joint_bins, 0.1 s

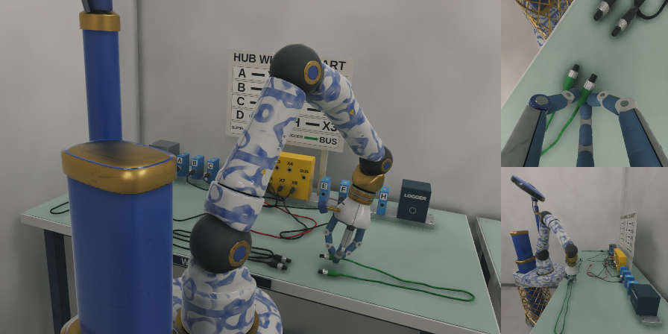R joints 15 21 -8 113 10 60 -50, 400 -104 40, -17 19 -97, 92 37 -10, 8, tips 0 -15 147, 6 9 143, -7 7 144. Torso joints 471. Base. Camera -491 -396 545, 81 50 -31, 54 -84 6

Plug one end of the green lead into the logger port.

128 126 128 126 127 133 129 0 128 128 128 127 127 127 128 128 128 128 128 128 128
